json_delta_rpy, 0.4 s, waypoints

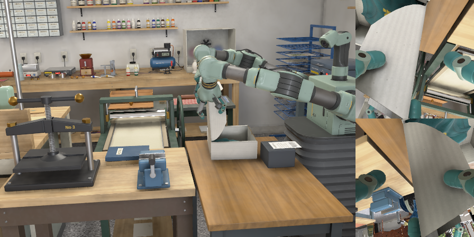R 587 -157 223, 1 57 -82, -61 66 45, 74, tips 0 -45 147, 39 22 146, -39 22 147. L 604 66 222, -8 -57 -82, 70 55 -45, 75, tips 0 45 147, 40 -22 147, -39 -23 146. Base. Camera 834 1603 622, -6 -96 -27, -100 7 -3

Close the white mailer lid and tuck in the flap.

{"right": {"position": {"x": -0.1, "y": 10.8, "z": -1.8}, "rotation": {"roll": -0.3, "pitch": 1.0, "yaw": 2.9}, "index": {"index_x": -0.7, "index_y": 1.6, "index_z": 0.1}, "middle": {"middle_x": -0.3, "middle_y": 0.1, "middle_z": 0.0}}, "left": {"position": {"x": -2.6, "y": -10.4, "z": -1.7}, "rotation": {"roll": 0.7, "pitch": 0.9, "yaw": -3.0}, "thumb": {"thumb_x": 0.0, "thumb_y": 0.8, "thumb_z": -0.1}, "index": {"index_x": -2.1, "index_y": -1.8, "index_z": 0.0}, "middle": {"middle_x": 0.4, "middle_y": 0.1, "middle_z": 0.0}}, "base": {"forward": 0.2, "left": 0.1, "turn_left": 0.0}}
